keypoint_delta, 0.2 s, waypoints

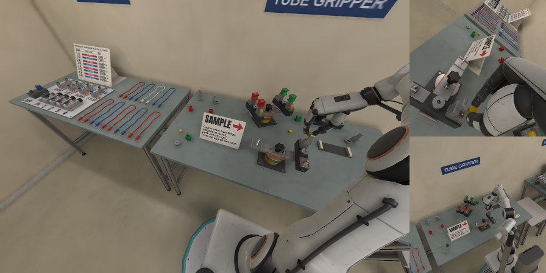R 475 447 418, 1 100 2, -92 0 39, 4, tips 21 47 176, 23 80 178, 9 65 89, -14 60 80, -31 59 73. Base. Camera 643, 0 76 65, 100 0 0

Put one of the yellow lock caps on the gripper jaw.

R500512499493499499501499495t502515496i502485495m500500500r500500500l501499501 B500500500
